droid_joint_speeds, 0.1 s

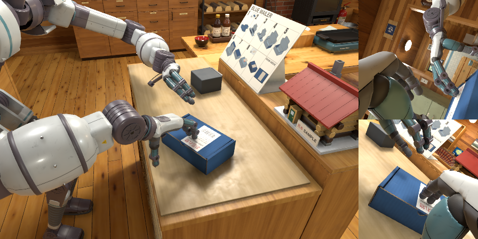R joints 47 71 -24 120 76 -42 -8, 651 -303 853, 19 16 -97, 73 64 25, 119, tips 21 -17 150, 30 133 152, 6 134 153. L joints 87 40 -76 112 -9 -1 39, 701 -134 933, 62 -62 -48, 19 71 -68, 40, tips 21 -27 154, 30 -88 155, 5 -88 154. Torso joints 384. Base. Camera 675 -920 1388, -1 82 -57, 100 0 -1

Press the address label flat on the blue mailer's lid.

[-0.18, 0.17, 0.06, 0.04, 0.12, 0.17, -0.07, 0.00, 0.000, 0.000, 0.000, 0.000, 0.000, 0.000, 0.000, 0.000, 0.000, 0.00, 0.00, 0.00, -0.01, 0.00, 0.01, 0.00, 0.66, 0.000, 0.000, 0.000, 0.000, 0.000, 0.000, 0.000, 0.000, 0.000, 0.000, 0.000, 0.000, 0.00]
